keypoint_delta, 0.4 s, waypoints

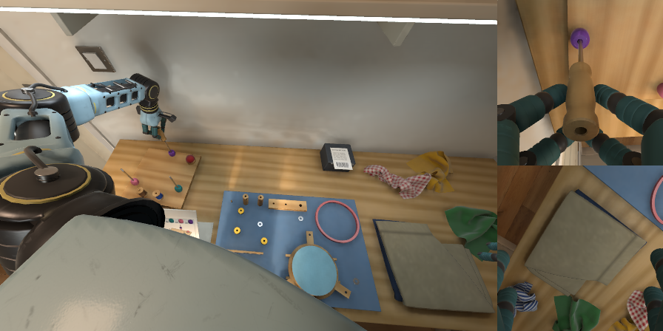R 542 428 5, 0 100 0, -52 0 85, 112, tips 19 -66 131, 19 66 131, -19 66 131, -19 -66 131. L -385 585 538, -24 97 3, -15 -1 -99, 17, tips 18 17 131, 19 -16 131, -19 -7 131, -19 6 131. Base. Head 29 57. Camera 761, 0 84 54, 100 0 0

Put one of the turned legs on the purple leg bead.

R500500500500500500501500500i500500500m500500500r500500500 L498526499503500515498500486t500497498i500505498m500504498r500496498 B500500500 E500499
